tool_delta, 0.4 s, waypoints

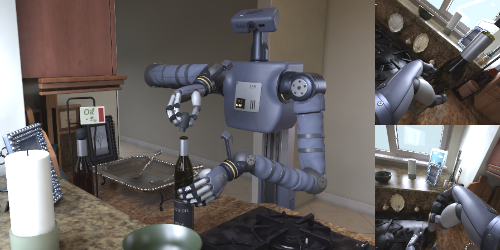R -8 172 1002, -5 82 -57, -88 -31 -37, 22, tips 15 29 124, 21 65 125, 4 67 126, -12 59 122, -28 61 109. L -14 371 998, -94 34 2, 2 0 100, 49, tips 15 -14 124, 21 -78 125, 4 -79 125, -12 -79 122, -27 -75 109. Camera 519, 0 18 98, 100 0 0

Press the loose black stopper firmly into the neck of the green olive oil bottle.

R501496505500500500485t502525490i499483494m501488495r500500500 L500501501500500500485t501470493i499516497m500509498r500504499l500500500
